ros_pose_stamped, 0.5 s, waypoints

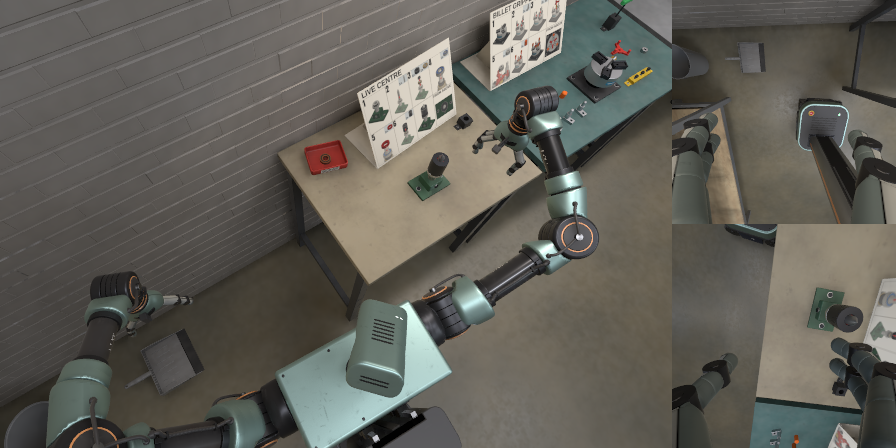R 367 -630 308, 2 0 -100, 95 30 2, 94, tips 0 -56 145, 12 55 147, -12 55 147. L 410 361 230, 0 0 -100, 0 -100 0, 126, tips 0 75 145, 12 -74 147, -12 -74 147. Base. Camera 37 102 1248, 35 -23 -91, -48 -88 4
right_pose: {position: {x: 0.3670, y: -0.6301, z: 0.3077}, orientation: {x: 0.590, y: 0.807, z: 0.006, w: 0.005}}
right_gripper: {position: 0.0940}
right_thumb: {thumb_x: 0.0000, thumb_y: -0.0561, thumb_z: 0.1454}
right_index: {index_x: 0.0115, index_y: 0.0549, index_z: 0.1468}
right_middle: {middle_x: -0.0115, middle_y: 0.0550, middle_z: 0.1470}
left_pose: {position: {x: 0.4102, y: 0.3608, z: 0.2299}, orientation: {x: -1.000, y: 0.000, z: 0.001, w: 0.000}}
left_gripper: {position: 0.1261}
left_thumb: {thumb_x: 0.0000, thumb_y: 0.0751, thumb_z: 0.1454}
left_index: {index_x: 0.0115, index_y: -0.0741, index_z: 0.1465}
left_middle: {middle_x: -0.0115, middle_y: -0.0741, middle_z: 0.1465}
base: {forward: 0.0000, left: 0.0000, turn_left: 0.000}

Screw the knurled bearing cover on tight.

right_pose: {position: {x: 0.3590, y: -0.6330, z: 0.3125}, orientation: {x: 0.590, y: 0.807, z: 0.002, w: 0.001}}
right_gripper: {position: 0.1256}
right_thumb: {thumb_x: 0.0000, thumb_y: -0.0754, thumb_z: 0.1448}
right_index: {index_x: 0.0115, index_y: 0.0739, index_z: 0.1461}
right_middle: {middle_x: -0.0115, middle_y: 0.0740, middle_z: 0.1462}
left_pose: {position: {x: 0.4106, y: 0.3608, z: 0.2297}, orientation: {x: -1.000, y: 0.000, z: 0.002, w: 0.000}}
base: {forward: -0.0001, left: 0.0001, turn_left: 0.000}
